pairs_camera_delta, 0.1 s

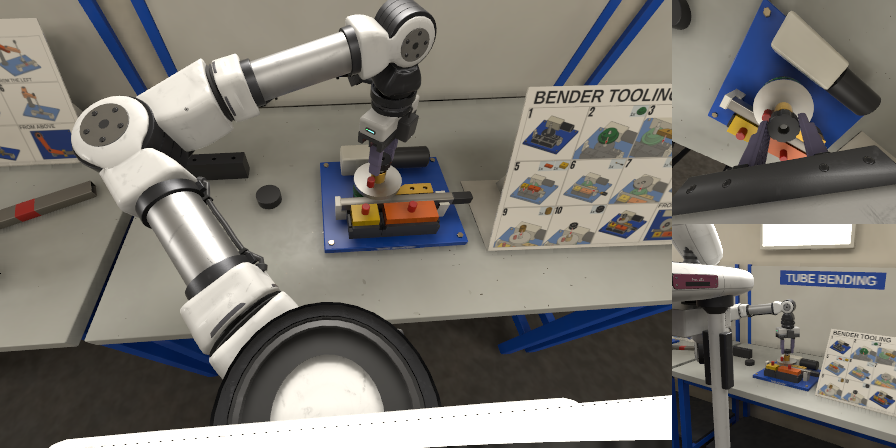R 89 -122 550, 1 56 83, 61 -66 43, 39. Base. Head -4 56. Camera 513, 0 -56 -83

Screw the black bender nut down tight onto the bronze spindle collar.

position x=-3 y=-2 z=+1 rotation rx=+0.5 ry=+15.9 rz=+24.6 grip=-13 | base forward=+0 left=+0 turn_left=+0.0
